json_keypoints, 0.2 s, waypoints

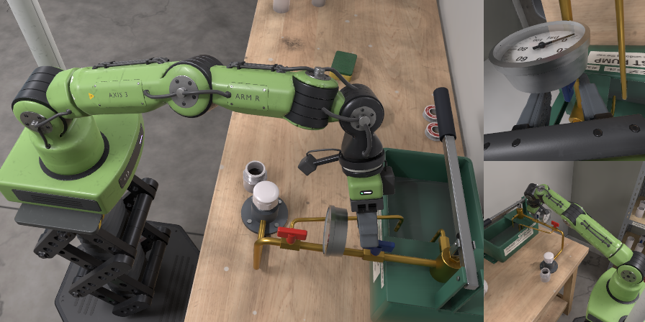R 636 -150 232, 25 -40 -88, 0 91 -42, 40. Camera 480 -538 914, -9 59 -80, 99 15 0
{"arm": {"points": [605.3, -101.1, 337.6, 635.5, -176.8, 244.6, 635.5, -122.5, 219.6]}}

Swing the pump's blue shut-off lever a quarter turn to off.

{"arm": {"points": [609.0, -107.0, 324.3, 639.5, -180.0, 230.2, 639.4, -131.2, 207.6]}}
